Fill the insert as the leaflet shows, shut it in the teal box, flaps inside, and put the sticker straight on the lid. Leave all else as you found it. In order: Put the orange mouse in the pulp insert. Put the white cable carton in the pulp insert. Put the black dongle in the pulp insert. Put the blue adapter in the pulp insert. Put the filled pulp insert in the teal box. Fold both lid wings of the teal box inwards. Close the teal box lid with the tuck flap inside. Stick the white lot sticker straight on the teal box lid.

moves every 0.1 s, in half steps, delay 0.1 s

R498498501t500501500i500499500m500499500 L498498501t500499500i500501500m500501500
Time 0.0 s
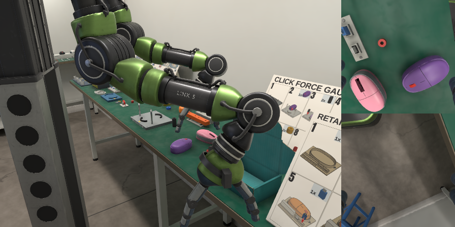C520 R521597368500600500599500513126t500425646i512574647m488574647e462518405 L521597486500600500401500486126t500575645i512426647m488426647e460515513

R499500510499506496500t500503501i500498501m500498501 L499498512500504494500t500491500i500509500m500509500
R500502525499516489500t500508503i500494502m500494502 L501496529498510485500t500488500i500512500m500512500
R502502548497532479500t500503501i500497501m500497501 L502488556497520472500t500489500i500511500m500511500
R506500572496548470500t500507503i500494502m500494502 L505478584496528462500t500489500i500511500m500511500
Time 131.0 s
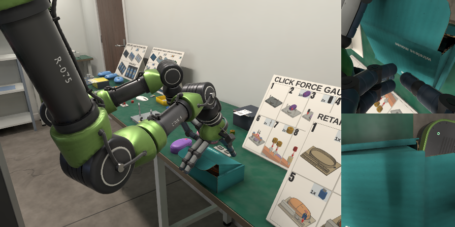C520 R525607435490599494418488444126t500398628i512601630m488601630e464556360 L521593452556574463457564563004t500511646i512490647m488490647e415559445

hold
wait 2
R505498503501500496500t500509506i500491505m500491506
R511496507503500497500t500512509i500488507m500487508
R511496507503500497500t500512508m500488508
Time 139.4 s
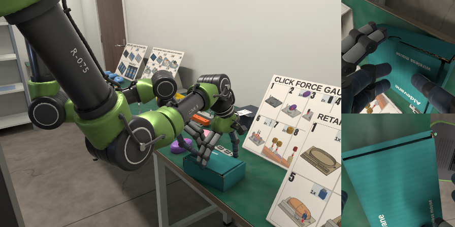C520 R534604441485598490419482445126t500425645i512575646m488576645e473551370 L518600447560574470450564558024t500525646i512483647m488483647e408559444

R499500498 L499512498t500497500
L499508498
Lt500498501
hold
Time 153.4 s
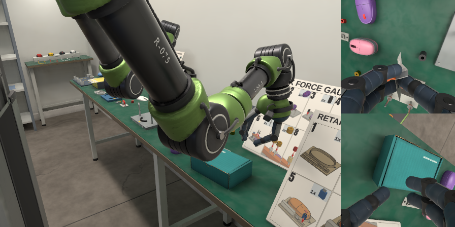C520 R556585434459589522419454536020t500481646i512518647m488518647e507545365 L499573540522595479440530574000t500507645i512496646m488494646e459548470

L532530395508458471500
L538534380506452469500
L542534373503448466500
L543532371501446467500
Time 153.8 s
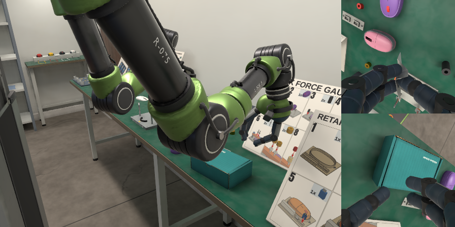C520 R556585433459589522419454536020t500481646i512518647m488518647e507545365 L505578523541591491429538560000t500507645i512496646m488494646e453555455

L547532372499446467500
L549532372498446468500
L549532370498446468500
R498500499500502500500 L547532370498446468500
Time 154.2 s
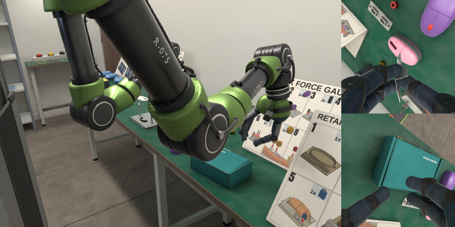C520 R555585433459589522419454536020t500481646i512518647m488518647e507545365 L513583505556583504423550540000t500507645i512496646m488494646e442559436

R497502505497508503500 L543530369496446468500
R494508513492518508500 L540528366497446466500
R491514525488530515500 L534528364495446464500
R489520534482540520500 L533528362494446461500
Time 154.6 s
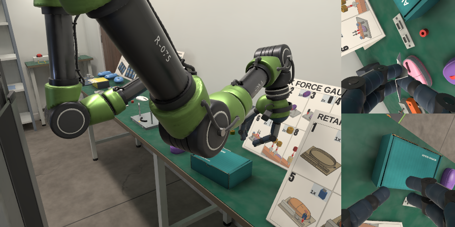C520 R555586434458588522421453540020t500481646i512518647m488518647e508544366 L521588484565572523424564515000t500507645i512497646m488494646e427558425

R487524540480548522500 L530526363492446459500
R487528542479552523500 L532526366489446458500
R483526539478552521500 L537522369487448457500
R481522534479550517500 L543522379484452459500
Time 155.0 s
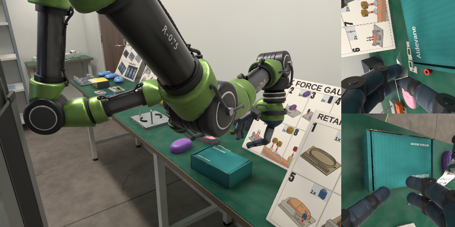C520 R553590442453585525444450566020t500481646i512518647m488518647e513538373 L527592460569557545442581488000t500507645i512497646m488495646e413556428

R481516524482542512500 L536532402486462467500
R486512515485532509500 L525542430487474478500
R490506508 L512544456488486493500
L500536475489494503500
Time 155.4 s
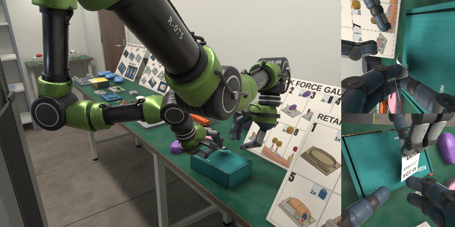C520 R551593446453584527464454581020t500481646i512518647m488518647e516532378 L532598446568548556461587471000t500507645i512497646m488495646e416556436

L497522487490500506500
L498510493
hold
R499498498500500500500
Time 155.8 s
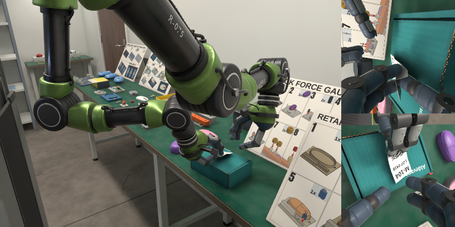C520 R550594447453584527466454582020t500481646i512518647m488518647e516531379 L532602443566553554460585466000t500507645i512497646m488495646e417557436

hold
hold
L499500498500506500500
L498498499500514500500
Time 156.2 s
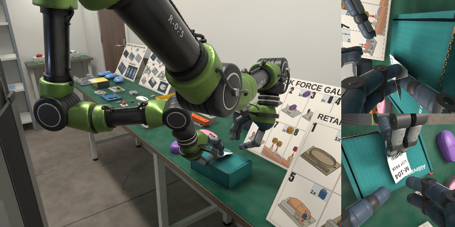C520 R550593447453584527466455582020t500481646i512518647m488518647e516531379 L532602443566553553459585466000t500507645i512497646m488495646e417557436

L496498499500518500500
L496498501500518500500
L496498499500514500500
hold
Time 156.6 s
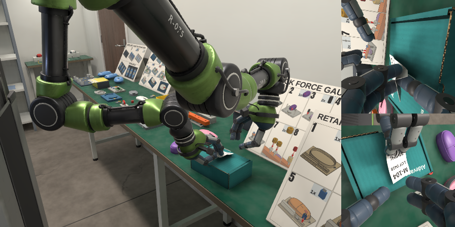C520 R550593447453584527466455582020t500481646i512518647m488518647e516531379 L532602443570553548457585469000t500507645i512497646m488495646e415556435

hold
hold
hold
hold
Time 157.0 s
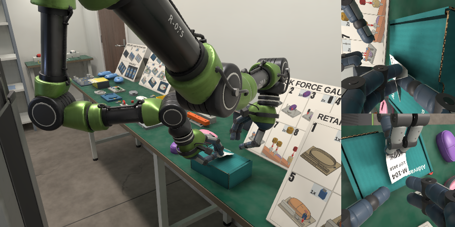C520 R550593447453584527466455582020t500481646i512518647m488518647e516531379 L532602443572553545456585471000t500507645i512497646m488495646e414556435

hold
L498500499
L500502500t500496498i500503499m500501500
hold
hold
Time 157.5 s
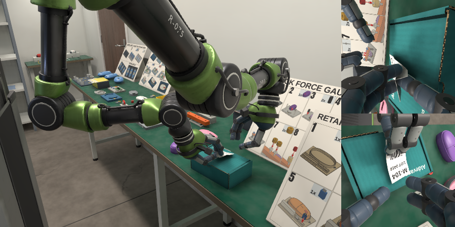C520 R550593447453584527466455582020t500481646i512518647m488518647e516531379 L532602443572553545456585471000t500507645i512497646m488495646e414556435

hold
R486504505 L496500499502506501500
R472510513 L496502499502510501500
R453520523 L496502499500510500500
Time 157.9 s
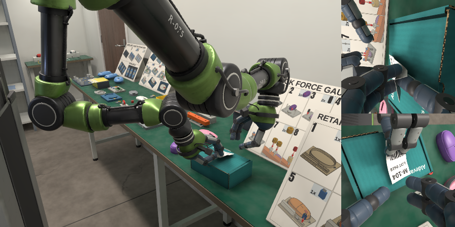C520 R550594447453584527466455582020t500481646i512518647m488518647e516531379 L532602444572553545455585471000t500506645i512496647m488494647e414556435

R443526528500502500500
R445532527 Lm500503499
R455534521
R470536513
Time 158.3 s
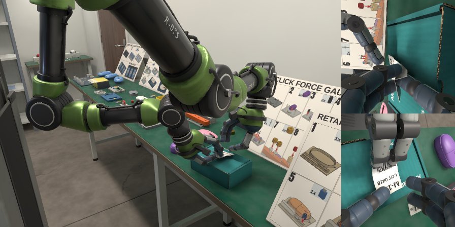C520 R542598451453584527467455583020t500481646i512518647m488518647e513532381 L532603444574553542454585473000t500506645i512496647m488494647e413556434

R482534506
R491532502
R496528499
R497524497t500495502
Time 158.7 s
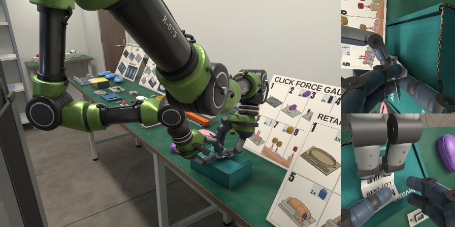C520 R538603453453584527467455583016t500485644i512518647m488518647e512531383 L532603444574553542454585473000t500506645i512497647m488494647e413556434

Rt500492503
Rt500489505
Rt500486505
Rt500484506
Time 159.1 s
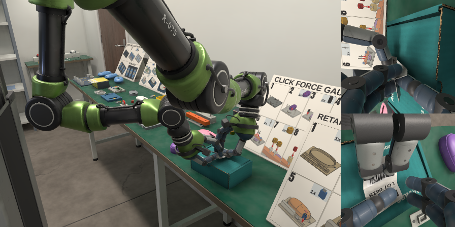C520 R538604453453584527467455583011t500490642i512518647m488518647e512530383 L532603443574553542454585473000t500506645i512497647m488494647e413556434

Rt500482506
Rt500480507 Lt500498499i500502499m500501499
Rt500479507 Lt500501500i500501500m500501500
Rt500477507 Lt500502500i500498500m500498500
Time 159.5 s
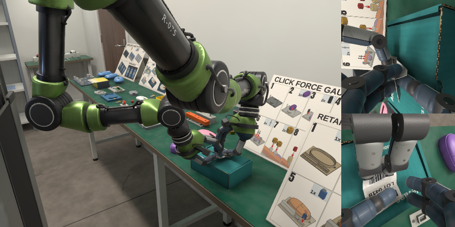C520 R538604453453584527467455583012t500489642i512518647m488518647e512530383 L531603443574553542454585473000t500507645i512497647m488494647e413556434

Rt500476507 Lt500503500i500497500m500497500
Rt500475507 Lt500503500i500495500m500495500
Rt500474507 Lt500505500i500492500m500494500
Rt500473506 Lt500505500m500496500
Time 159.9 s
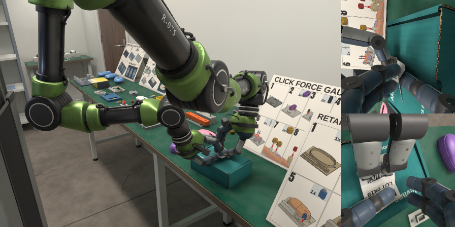C520 R538603453453584527467455583014t500487643i512518647m488518647e512530383 L531602443574553542454585473000t500510645i512494647m488492647e413556434

Rt500472506 Lt500505500
Rt500471506
Rt500470506 Lt500502500
Rt500469506
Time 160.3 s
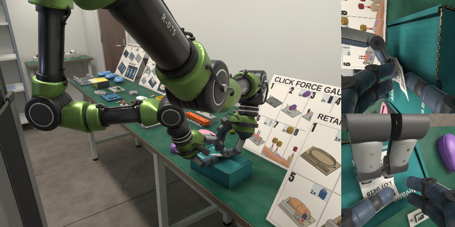C520 R538603453453584527467455583015t500486644i512518647m488518647e512530383 L531602443574553542454585473011t500516645i512488647m488488647e413556434

Rt500468505
Rt500468505
Rt500467505 L500500500
Rt500467504 L498500499t500499500
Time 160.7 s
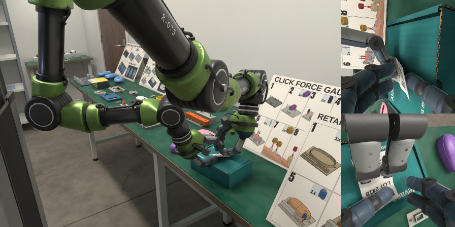C520 R538603454453584527467454583016t500485645i512518647m488518647e512530384 L531602443574553542454585473012t500516645i512487647m488488647e413556434

Rt500467504 L495500497
Rt500466504 L486500490
Rt500466504 L476498481
L463498469t500498499
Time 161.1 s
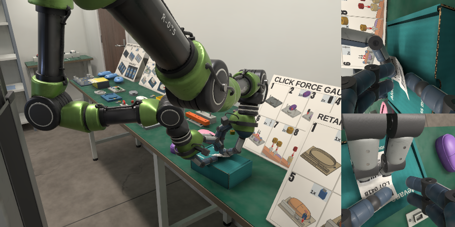C520 R538603454453584527467454583017t500483645i512518647m488518647e512530384 L531602443574553542454585473012t500516646i512487647m488488647e412556435

Rt500466504 L451496460
L436488460
L441472482t500499500
L443458512
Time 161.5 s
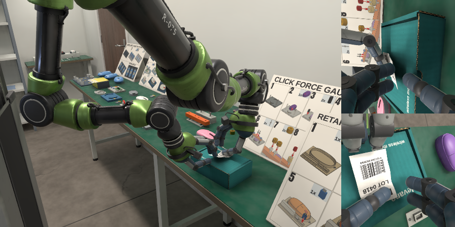C520 R539603454453584527467455583019t500482645i512518647m488518647e512530384 L524602438574553542454585474010t500514645i512487647m488488647e407554439

L445444535
L449444542
L459452537
L474468526
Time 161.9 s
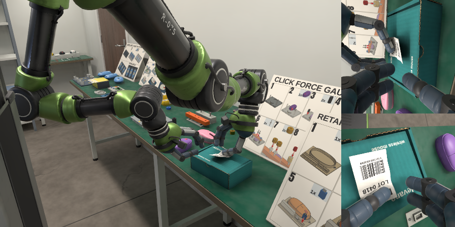C520 R538602454453584527466455583019t500482645i512518647m488518647e512530384 L514594442574553541454585473009t500514646i512487647m488488647e397549439

hold
L496494507
hold
L502500501
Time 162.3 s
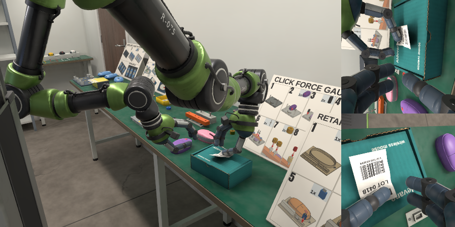C520 R538602454453584527466455582019t500482645i512518647m488518647e512530384 L511590445574553541454585473009t500514646i512487647m488488647e393547437

hold
hold
hold
L504502501
